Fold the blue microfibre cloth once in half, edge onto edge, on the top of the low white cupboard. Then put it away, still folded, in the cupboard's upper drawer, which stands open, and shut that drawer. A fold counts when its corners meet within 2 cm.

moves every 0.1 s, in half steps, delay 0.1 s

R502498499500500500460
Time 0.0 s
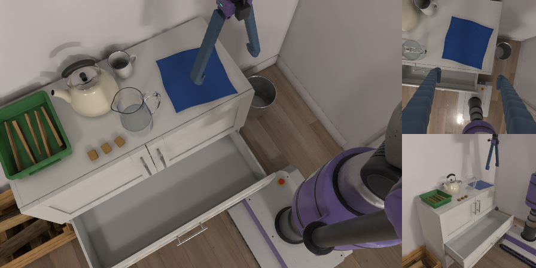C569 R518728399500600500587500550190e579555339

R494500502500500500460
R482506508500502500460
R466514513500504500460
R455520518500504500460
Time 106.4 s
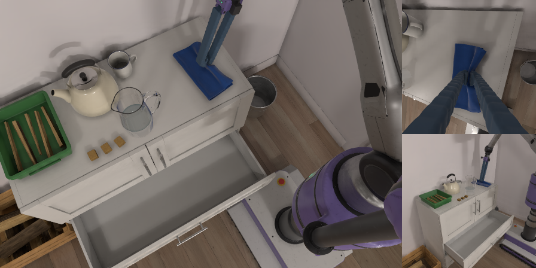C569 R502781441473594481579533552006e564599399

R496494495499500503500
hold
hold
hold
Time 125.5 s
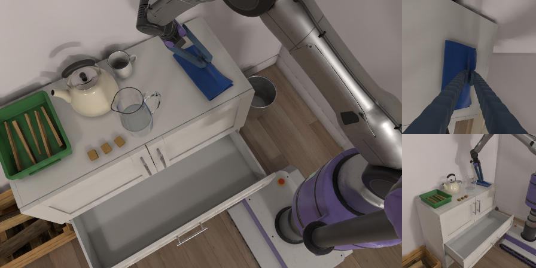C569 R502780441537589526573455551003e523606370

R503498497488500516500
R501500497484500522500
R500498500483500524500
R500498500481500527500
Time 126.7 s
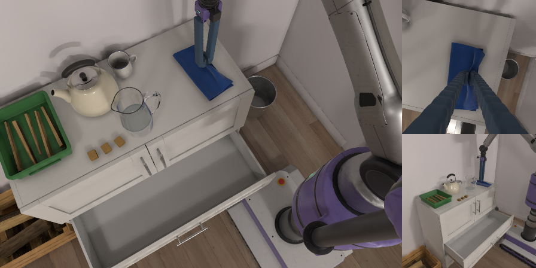C569 R502781441495600496582506557003e552595387

hold
hold
R499498496
R496500495
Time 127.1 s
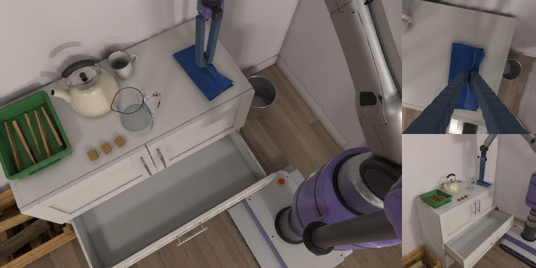C569 R502781441494600496582507557003e552595387

R494504495
R494508495499500503500
R491508492
R491508490499500503500
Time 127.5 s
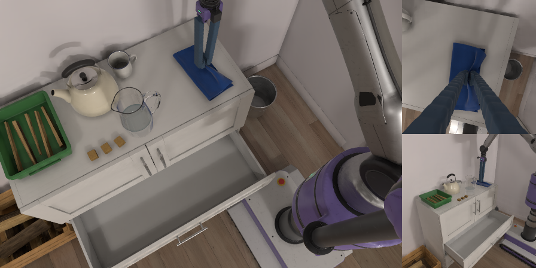C569 R500783440494600495582508557003e551597388

R491506490
R491508490
R491508490499500503500
R491508490
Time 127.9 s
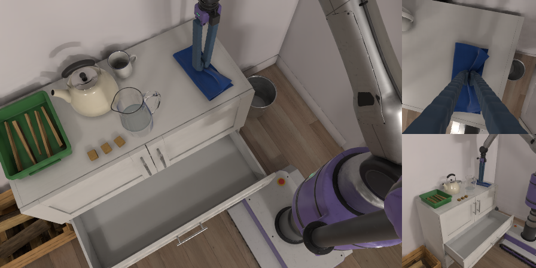C569 R498785438493600495582509557003e549598388

R494506494
R494506494
hold
hold
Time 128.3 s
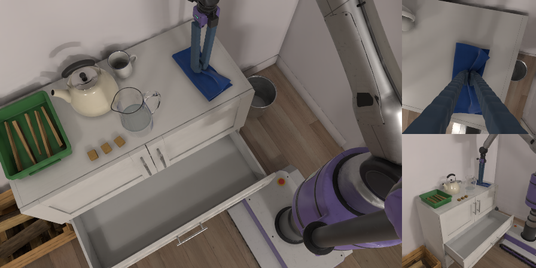C569 R496786437492600495582509557003e548599388

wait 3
R501498497
R501494497
R502488499499500503500
R505482503
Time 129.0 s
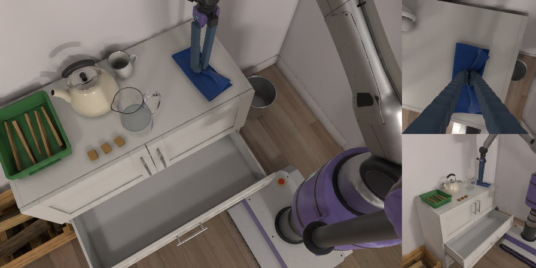C569 R497786437492600495581510557003e549598388

R508484504
R510488505
R513494507
R515494508
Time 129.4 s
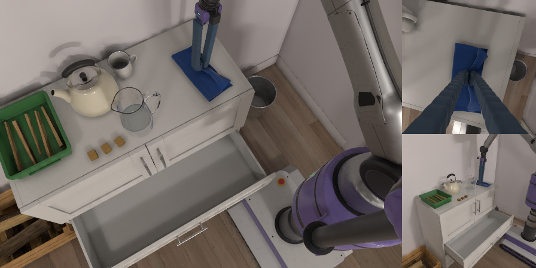C569 R498784438491599494581510557003e551597388

R518494509
R518494511
R516496510
R512496505
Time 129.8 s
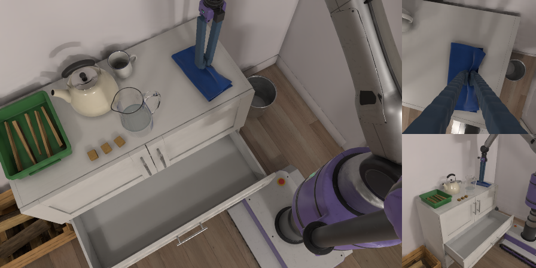C569 R501783441491599494581511557003e553596389

hold
hold
R502498499
hold
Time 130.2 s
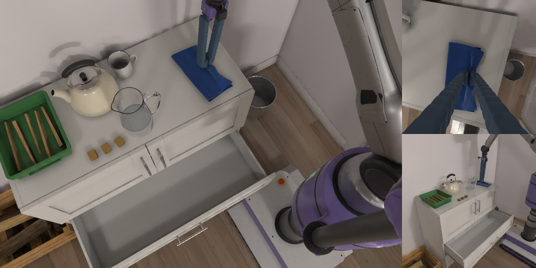C569 R503783441491599494581511557003e554596390

hold
hold
R501498497
R501502497
R499506498
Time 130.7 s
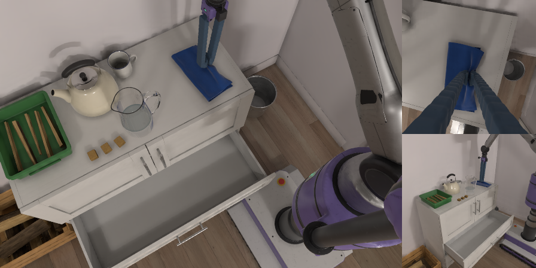C569 R503783441491599494581510557003e554597390

R499508498
R499508498501500497500
R499508498
R499506498
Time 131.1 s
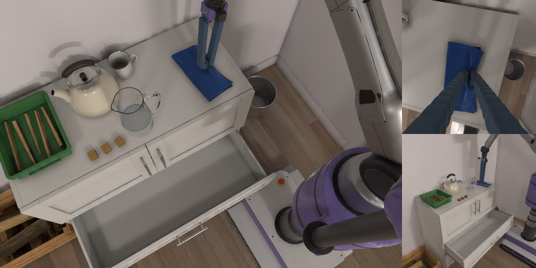C569 R503785441492600494582510557003e553598390

R499506498
hold
hold
R501500497
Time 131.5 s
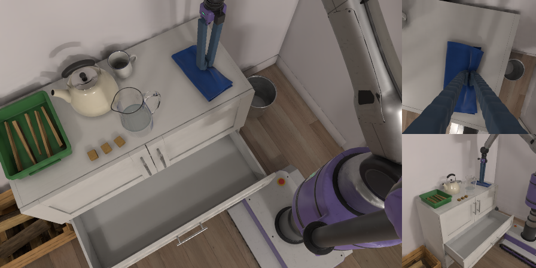C569 R502787441493600495582509557003e552599390

hold
R501498497500500500509
R498498494502500499500
R496498493503500497500
R496498493
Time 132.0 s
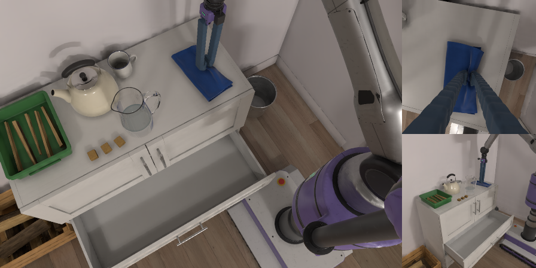C569 R502787441493600495582509557012e551599390

hold
hold
hold
hold
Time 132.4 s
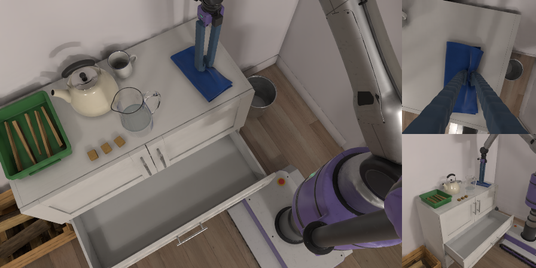C569 R502787440494600496582507557012e550599389

R502498499
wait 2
R497496499500500500508
R494496495501500497500
hold
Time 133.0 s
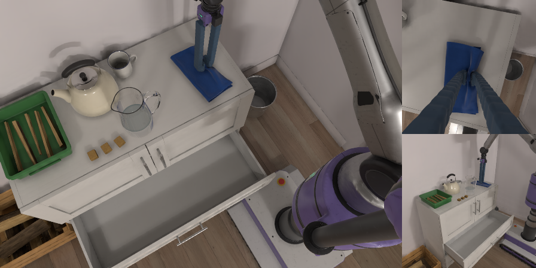C569 R501787440495600496582507557020e549599389

hold
hold
hold
hold
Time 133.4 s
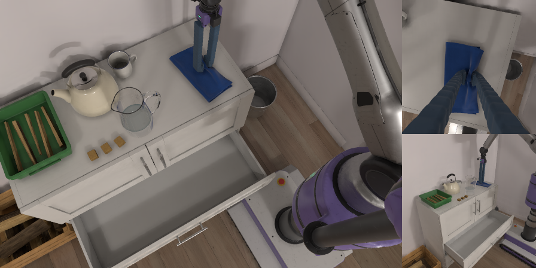C569 R501787440495600496582506557020e549599388

hold
R501496497497500505500
R501496497494500508500
R502494499492500513500
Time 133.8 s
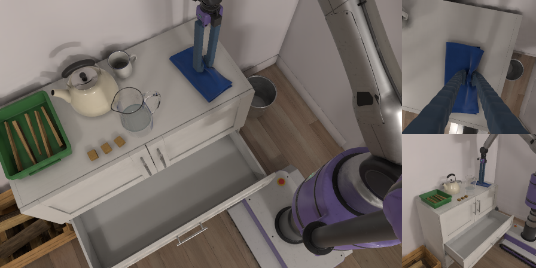C569 R501787440492600495582509557020e551599390

R500494500488500516500
R502492499486500521500
R503490501483500524500
R502490499483500524500
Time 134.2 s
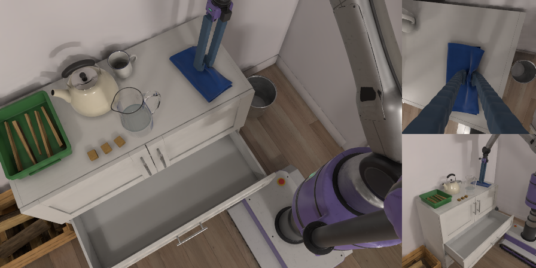C569 R501786440479597485579526555020e559600397

R502492499483500524500
R504492499483500526500
R504490501483500526500
R504490501483502524500
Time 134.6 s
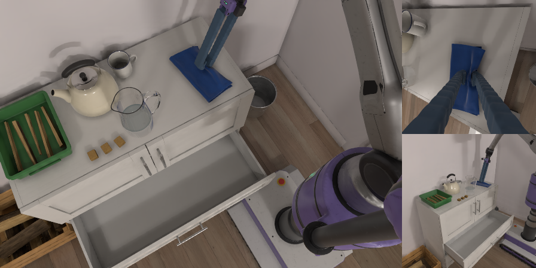C569 R502784440462589474573546551020e569606407

R503492501483500524500
R503492503484500524500
R505492503488500521500
R504492499490500516500
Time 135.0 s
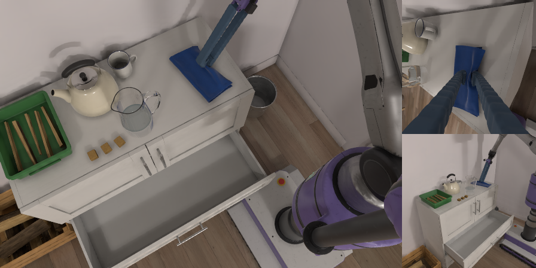C569 R502783441449578464564562545020e578615416

R502494499493502511500
hold
R501496497499500503500
hold
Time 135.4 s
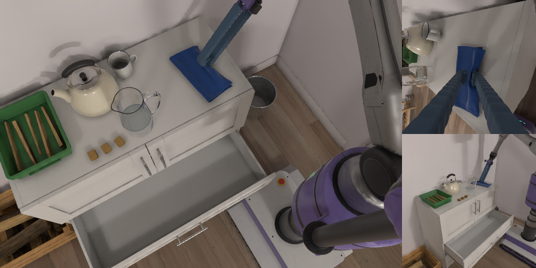C569 R502783441445575462561567543020e580618419

hold
R501498497
R501498497500500500480
R505504503
R510510505
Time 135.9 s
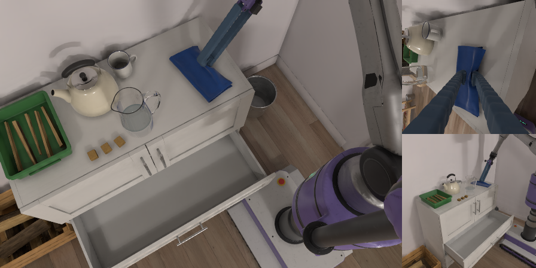C569 R503783441445574462561567543013e580618419

R508506504
hold
hold
hold
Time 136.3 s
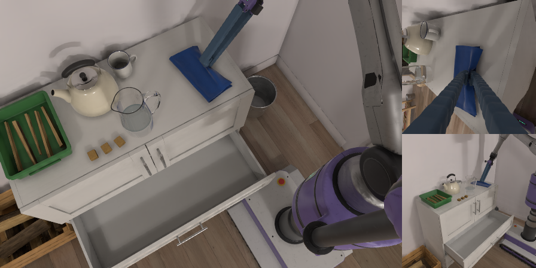C569 R504785442445574462561567542003e581620420

hold
hold
R499498498503500497500
R499500498506500492500
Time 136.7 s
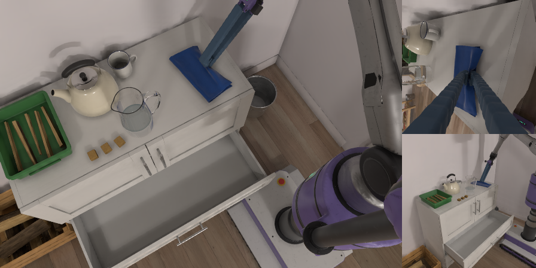C569 R504785442446575462561566543003e581619420

R499500496510500484500
R499500496514500479500
R498500494517500476500
R498498494517500476500
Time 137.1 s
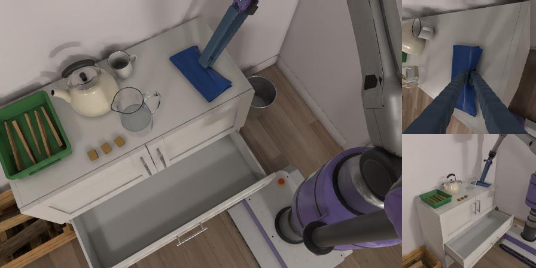C569 R503786442456584469569554548003e574611412

R499498496517500476500
R499500496517498476500
R497500497516498476500
R497500499516500476500
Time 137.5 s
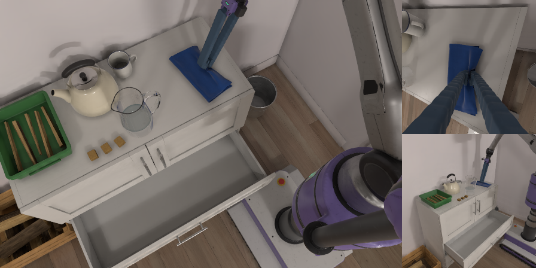C569 R502786441471593480576536554003e565603402

R500500500513500481500
R502500499508500487500
R502498499505500494500
hold
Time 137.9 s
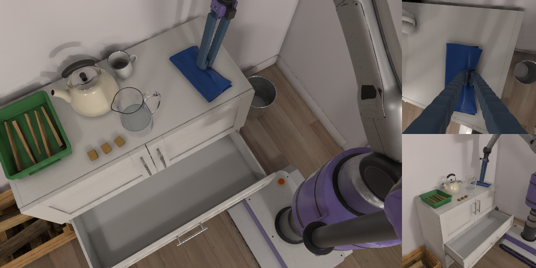C569 R502787441480597486579525555003e560601397

hold
hold
R503488501503500497500
R505480503505500494500
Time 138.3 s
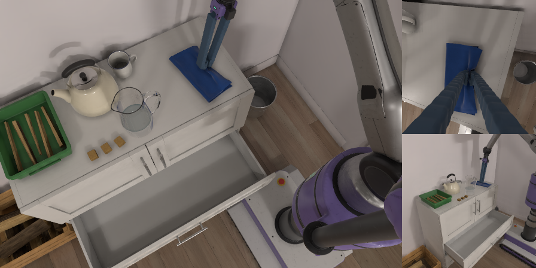C569 R503786442480597487580524556003e559600396

R509480503506500492500
R512488505507500489500
R511494507507500489500
R508494506506500492500
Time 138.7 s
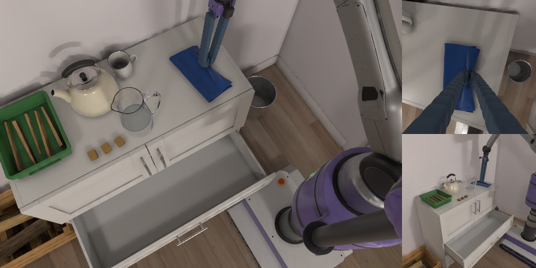C569 R505784443486599491581516556002e558597393

R505494503
hold
hold
hold
R508492504501500497540
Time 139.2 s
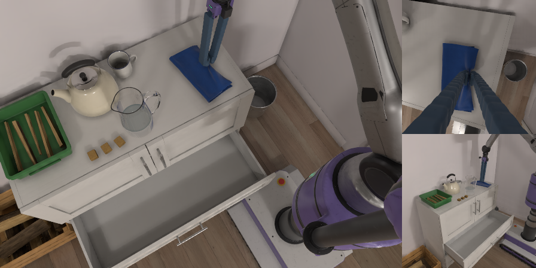C569 R505783443488599492581514557002e557597392

R514488506503500495500
R514480506505500494500
R509474503505500494500
R504470501506500492500
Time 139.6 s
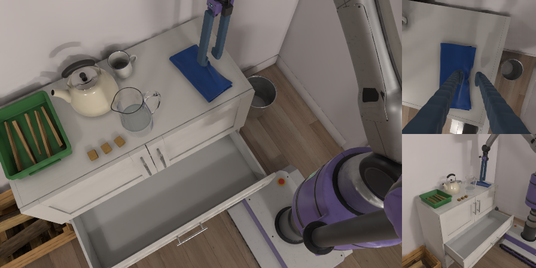C569 R507780445491599494582510557043e557594390

R502468499506500492500
R499470496504500492500
R501474496505500494500
R499486498
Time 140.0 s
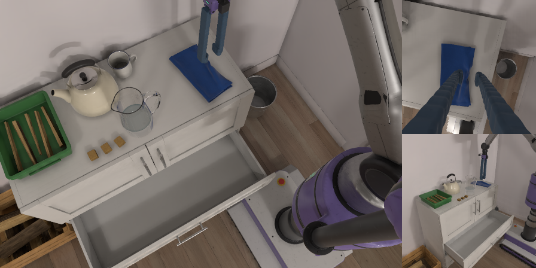C569 R507775445496600498582505557043e556592386

R499492498499500498500
hold
hold
R503498495500496500505
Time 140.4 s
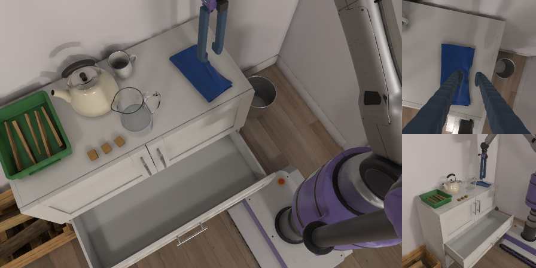C569 R507774445497600498582504557043e555591385

R504498492500490500500
R503500489500486500500
R502500487502482499500
R502498485502476499500
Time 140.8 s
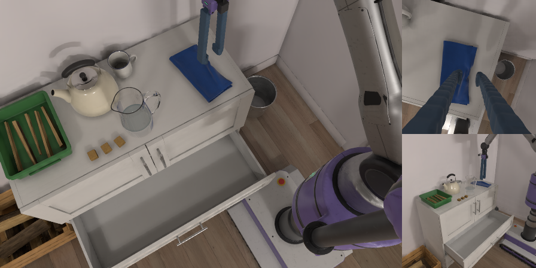C569 R508774443497600498577503563048e555591385

R503496482500472500500
R505498482500470500500
R504498480500470500500
R504498480500470500500
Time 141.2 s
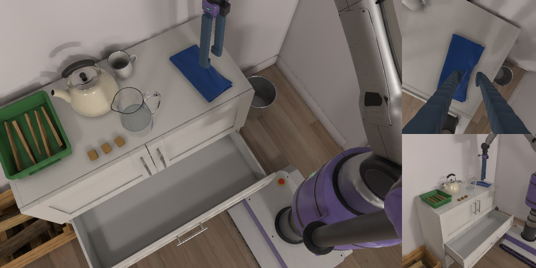C569 R508775439498600498560503580048e555589383

R505500482502468499500
R507500481500468500500
R504498480500470500500
R504498480500470500500
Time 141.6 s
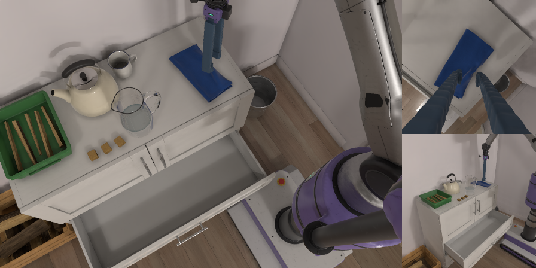C569 R509775436498600498542502591048e555588381

R502500479500468500500
R502500479500468500500
R502498480502468499500
R504498480502470499500
